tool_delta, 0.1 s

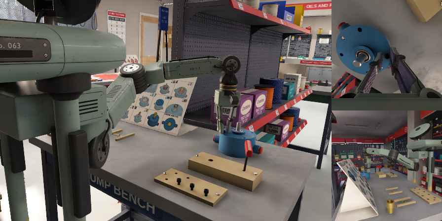R 240 300 970, 0 100 0, -99 0 -13, 18. Base. Camera 399, 1 24 97, 100 -3 0

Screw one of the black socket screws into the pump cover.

R499500500500500447500
